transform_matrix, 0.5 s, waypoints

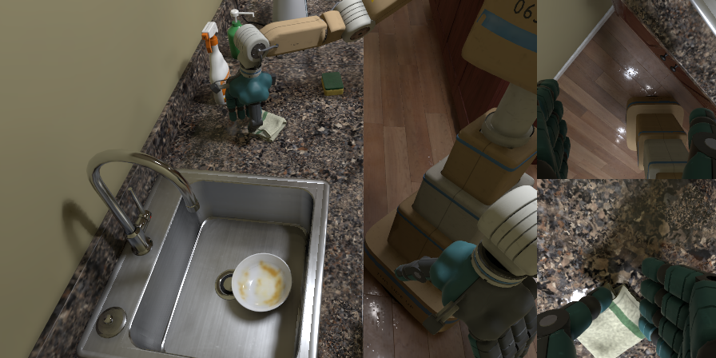R 573 -515 917, 9 -14 -99, -26 -96 11, 35, tips 0 -32 181, 43 29 183, 14 29 183, -14 29 183, -43 29 183. L 651 242 1037, 0 0 -100, 0 -100 0, 156, tips 0 97 180, 43 -93 183, 14 -93 183, -14 -93 183, -43 -93 183. Camera 974 258 1650, -32 -56 -77, -81 58 -8
right matrix: 0.961 -0.261 0.086 0.573 -0.248 -0.959 -0.138 -0.515 0.118 0.111 -0.987 0.917; gripper: 0.035; thumb: 0.000 -0.032 0.181; index: 0.043 0.029 0.183; middle: 0.014 0.029 0.183; ring: -0.014 0.029 0.183; little: -0.043 0.029 0.183
left matrix: 1.000 0.001 -0.002 0.651 0.001 -1.000 0.002 0.242 -0.002 -0.002 -1.000 1.037; gripper: 0.156; thumb: 0.000 0.097 0.180; index: 0.043 -0.093 0.183; middle: 0.014 -0.093 0.183; ring: -0.014 -0.093 0.183; little: -0.043 -0.093 0.183

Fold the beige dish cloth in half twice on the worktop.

right matrix: 0.962 -0.261 0.086 0.573 -0.248 -0.959 -0.138 -0.516 0.118 0.111 -0.987 0.909
left matrix: 1.000 0.001 -0.002 0.651 0.001 -1.000 0.003 0.242 -0.002 -0.003 -1.000 1.036
